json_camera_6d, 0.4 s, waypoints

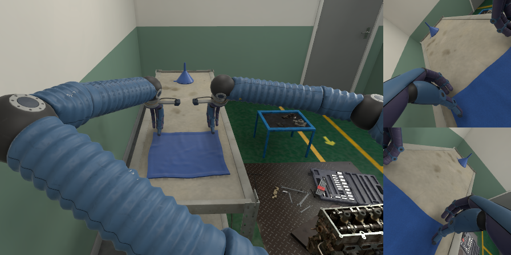R 89 0 1039, 0 89 46, -6 -46 89, 44, tips 15 12 144, 23 71 142, 6 71 142, -10 72 137. L -137 7 1028, 0 89 46, 6 45 -89, 44, tips 15 -12 144, 23 -71 142, 6 -71 142, -10 -72 137. Camera 1616, 0 -86 -52
{"right": {"position": [0.089, 0.000, 1.039], "rotation": [-0.998, 0.032, -0.054, -0.063, -0.456, 0.888], "gripper": 0.044, "thumb": [0.015, 0.012, 0.144], "index": [0.023, 0.071, 0.142], "middle": [0.006, 0.071, 0.142], "ring": [-0.010, 0.072, 0.137]}, "left": {"position": [-0.137, 0.007, 1.028], "rotation": [0.998, -0.031, 0.051, 0.060, 0.454, -0.889], "gripper": 0.044, "thumb": [0.015, -0.012, 0.144], "index": [0.023, -0.071, 0.142], "middle": [0.006, -0.071, 0.142], "ring": [-0.010, -0.072, 0.137]}}

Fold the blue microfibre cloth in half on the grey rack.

{"right": {"position": [0.088, 0.013, 1.047], "rotation": [-0.998, 0.032, -0.054, -0.063, -0.456, 0.888], "gripper": 0.044, "thumb": [0.015, 0.012, 0.144], "index": [0.023, 0.071, 0.142], "middle": [0.006, 0.071, 0.142], "ring": [-0.010, 0.072, 0.137]}, "left": {"position": [-0.137, 0.021, 1.035], "rotation": [0.998, -0.034, 0.050, 0.060, 0.452, -0.890], "gripper": 0.044, "thumb": [0.015, -0.013, 0.145], "index": [0.023, -0.071, 0.142], "middle": [0.006, -0.071, 0.142], "ring": [-0.010, -0.072, 0.137]}}
